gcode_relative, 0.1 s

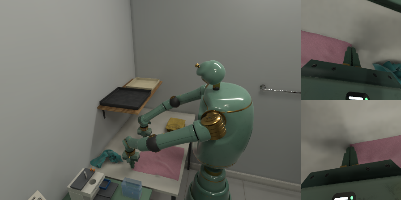R 550 -142 17, -3 0 -100, -100 -3 3, 0. L 545 155 17, -4 0 -100, 100 3 -4, 2. Base. Camera 93 1049 1010, 29 -85 -43, -95 -30 -3

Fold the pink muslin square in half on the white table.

T1 G91 G1 X-0.8 Y-0.5 Z0.5 A0.0 B0.0 C0.0 S5.3
T2 G91 G1 X-0.5 Y0.4 Z-0.1 A0.0 B0.0 C0.0 S6.4
